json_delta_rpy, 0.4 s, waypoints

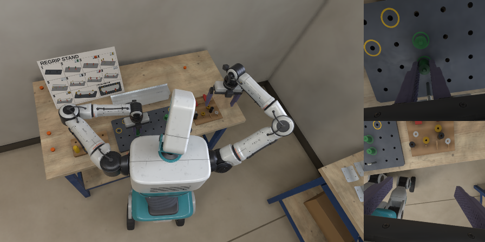R 371 -293 293, 0 0 -100, 0 -100 0, 128. L 341 138 24, 1 -2 -100, 28 -96 2, 20. Base. Camera -295 123 1328, 47 -17 -87, -8 -99 15

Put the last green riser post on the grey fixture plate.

{"right": {"position": {"x": 0.3, "y": 0.9, "z": 0.2}, "rotation": {"roll": -0.1, "pitch": 0.0, "yaw": 0.0}}, "left": {"position": {"x": 2.2, "y": 4.9, "z": -4.0}, "rotation": {"roll": 1.1, "pitch": 0.4, "yaw": 0.1}, "grip": 0.00}, "base": {"forward": 0.1, "left": 0.2, "turn_left": 0.0}}
